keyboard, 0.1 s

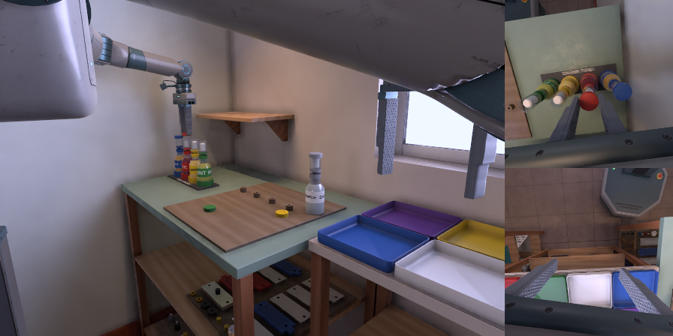R 242 122 441, 0 100 0, -43 0 90, 128. L -291 158 1392, 0 100 0, -61 0 79, 38. Base. Camera 374, -1 23 97, 100 3 0

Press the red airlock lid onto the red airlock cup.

L> a1 f2 x3
